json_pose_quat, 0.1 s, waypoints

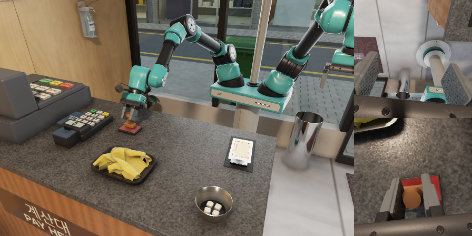R 898 -259 932, 63 11 -77, 18 -98 1, 26. L 657 447 1147, 0 0 -100, 0 -100 0, 94. Camera 1500 394 1423, -72 -48 -50, -55 83 -1
{"right": {"position": [0.898, -0.259, 0.932], "rotation": [0.028, -0.936, -0.087, -0.341], "gripper": 0.026}, "left": {"position": [0.657, 0.447, 1.147], "rotation": [0.000, 1.000, 0.000, 0.000], "gripper": 0.094}}

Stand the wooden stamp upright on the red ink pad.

{"right": {"position": [0.899, -0.260, 0.928], "rotation": [0.026, -0.938, -0.087, -0.335], "gripper": 0.021}}
